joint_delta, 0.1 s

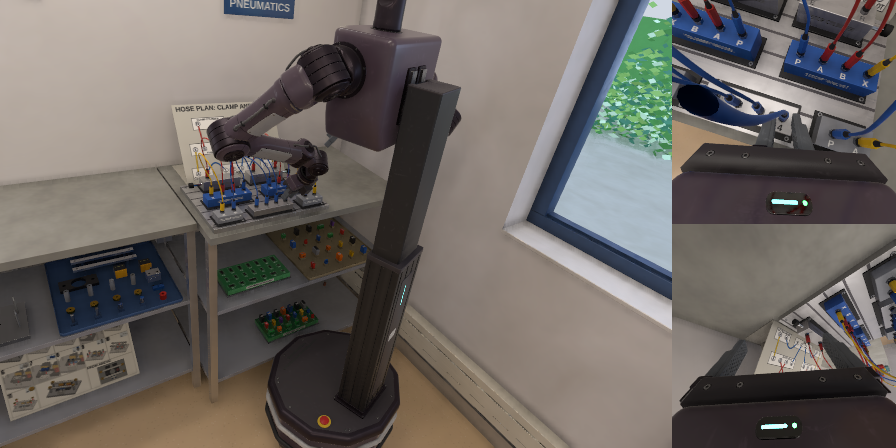R joints -28 42 30 114 -69 -19 47, 409 -362 1031, 49 30 -82, -52 86 1, 110. L joints 47 19 -108 103 -22 -77 123, 341 -37 911, 57 -7 -82, -12 -99 0, 22. Torso joints 914. Base. Camera -481 1031 1612, 43 -75 -51, -82 -56 14

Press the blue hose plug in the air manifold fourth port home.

R500500500501500500500500 L503500495501502500502504 B500500500
